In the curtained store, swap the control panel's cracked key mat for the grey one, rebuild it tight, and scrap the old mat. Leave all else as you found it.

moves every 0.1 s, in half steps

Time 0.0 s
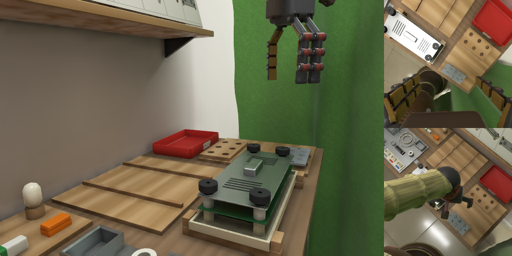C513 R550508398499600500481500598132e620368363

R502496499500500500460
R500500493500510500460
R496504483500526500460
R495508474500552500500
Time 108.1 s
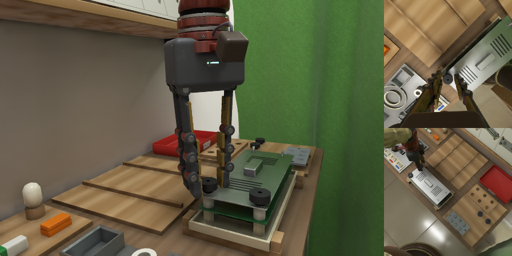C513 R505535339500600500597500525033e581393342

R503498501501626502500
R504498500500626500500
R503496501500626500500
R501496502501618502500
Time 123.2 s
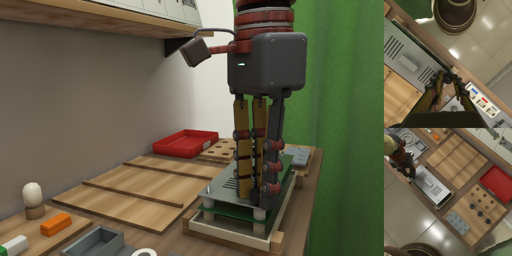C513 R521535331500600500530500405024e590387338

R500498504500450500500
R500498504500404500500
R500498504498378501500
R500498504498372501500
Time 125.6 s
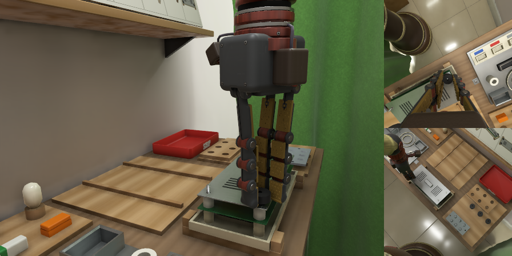C513 R521535331500600500427500431024e590387338

R503498505499374498500
R503498505500382500500
R503498505500422500500
hold
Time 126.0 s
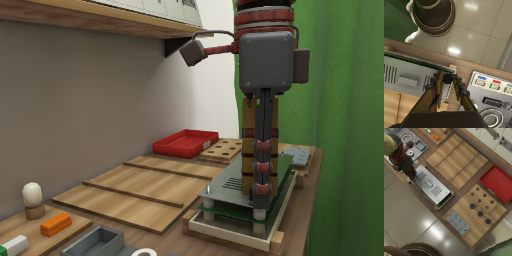C513 R521535331500600500486500401024e590387338

hold
R500498504500500500500
hold
hold
R501498502500500500500
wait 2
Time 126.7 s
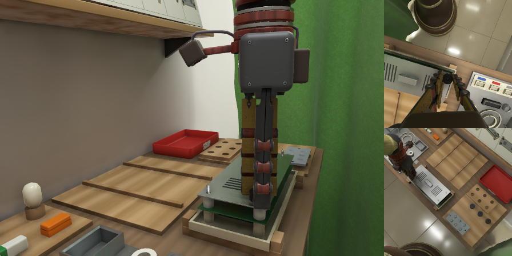C513 R521535331500600500487500401024e590387338

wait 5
R501498502500500500515
R502498503500502500509
R500498504498506501500
R500498504500514500500
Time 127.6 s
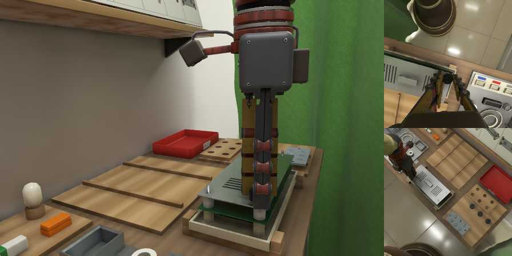C513 R521535331500600500484500401024e590387338

R500498504500528500500
R502498503500566500500
R504498502501602502500
R503496501501622502500
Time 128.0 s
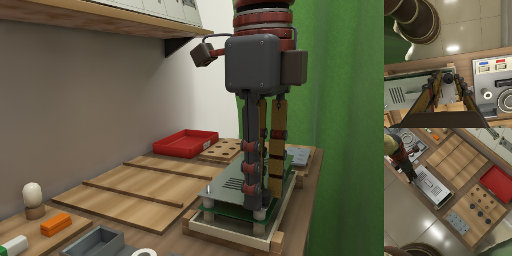C513 R521536331500600500436500423033e590387338

R503496501501626502500
R501496502500628500500
R501496502500626500500
R501496502502626499500
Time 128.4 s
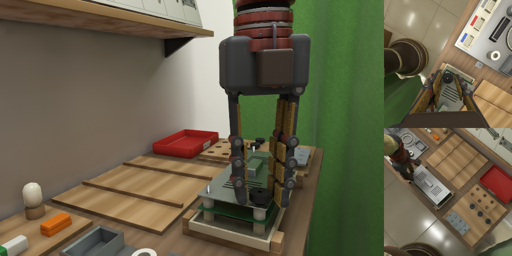C513 R521535331500600500400500502033e590387338

R503496501502626499500
R503498501500626500500
R501498502501626502500
R501496502503628501500
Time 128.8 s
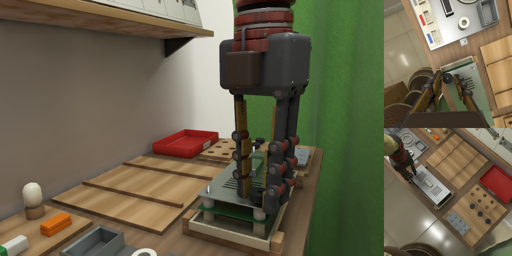C513 R521535331500600500439500579033e590387338

R501496502502628499500
R503496501500626500500
R503498501500626500500
R503496501501626502500
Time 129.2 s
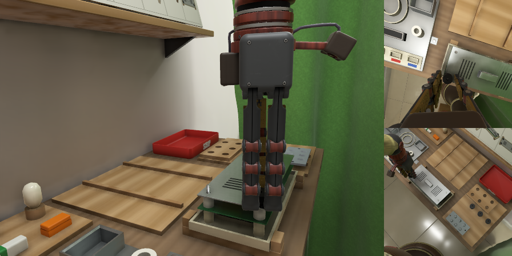C513 R521535331500600500524500597033e590387338

R501498502500626500500
R501498502500626500500
R501498502500628500500
R503496501503626501500
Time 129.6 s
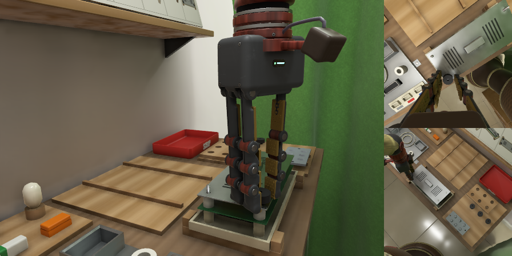C513 R521536331500600500591500541033e590387338

R503496501503626501500
R503496501500626500500
R501496502500618500500
R501496502500578500500
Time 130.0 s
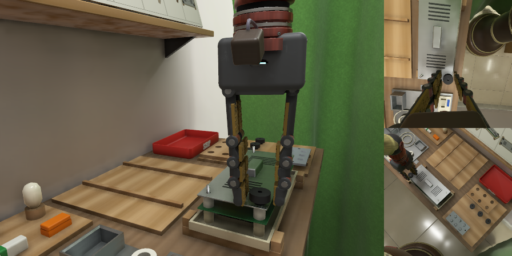C513 R521535331500600500591500459033e590387338

hold
R503498501
hold
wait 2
R501496502500500500489
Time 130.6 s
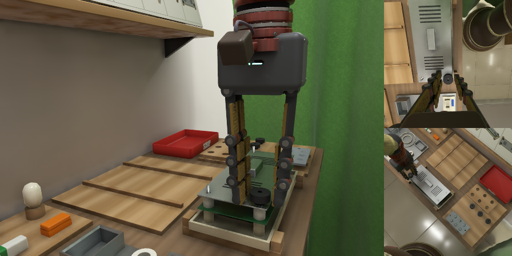C513 R521535331500600500589500454033e590387338

R501496502500496500500
R501496502500488500500
R503498501500472500500
R503498501498434501500
